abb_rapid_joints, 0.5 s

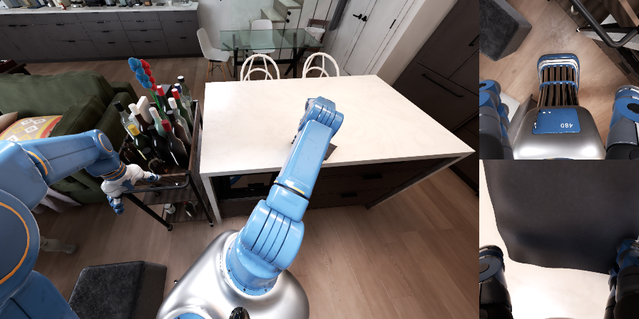R joints 80 49 8 52 -22 49 -146, 162 -813 43, -4 -22 -97, 17 96 -22, 115, tips 0 -72 116, 15 70 118, -16 70 118. L joints -52 43 -32 97 4 54 113, 447 -25 195, 0 0 -100, 0 -100 0, 115, tips 0 72 116, 15 -71 117, -15 -71 117. Torso joints 267. Camera 28 -58 684, 39 -47 -79, -77 -64 0
T_ROB_R: MoveAbsJ [79.7,49.1,8.4,51.8,-21.6,49.4,-145.5], vmax, fine, tool0;
T_ROB_R: g_MoveTo 114.6;
T_ROB_R: Set_thumb [0.0,-71.9,115.5];
T_ROB_R: Set_index [15.2,70.3,117.7];
T_ROB_R: Set_middle [-15.7,70.5,117.6];
T_ROB_L: MoveAbsJ [-51.8,42.6,-32.4,97.1,3.9,54.0,112.6], vmax, fine, tool0;
T_ROB_L: g_MoveTo 114.6;
T_ROB_L: Set_thumb [0.0,72.0,115.6];
T_ROB_L: Set_index [15.2,-70.6,117.3];
T_ROB_L: Set_middle [-15.2,-70.6,117.3];
Set_torso [267.2];

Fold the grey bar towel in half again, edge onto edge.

T_ROB_R: MoveAbsJ [79.7,49.7,8.4,51.2,-21.6,49.3,-145.6], vmax, fine, tool0;
T_ROB_R: Set_thumb [0.0,-72.1,115.9];
T_ROB_R: Set_index [15.2,70.6,117.6];
T_ROB_R: Set_middle [-15.9,70.0,117.8];
